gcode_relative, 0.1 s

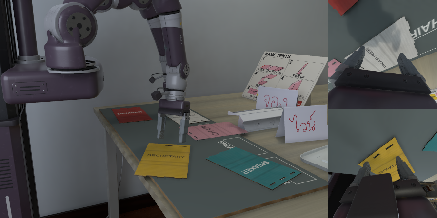R 357 -125 50, -17 -20 -97, 59 -80 6, 76. L 506 227 53, 13 -5 -99, 64 76 4, 94. Base. Camera 29 -977 400, 32 91 -27, 94 -33 0

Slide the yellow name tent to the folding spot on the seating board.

T1 G91 G1 X-1.3 Y1.3 Z0.7 A-0.6 B1.1 C3.4 S76.0
T2 G91 G1 X10.3 Y-1.8 Z1.0 A-0.5 B-0.5 C3.4 S94.0
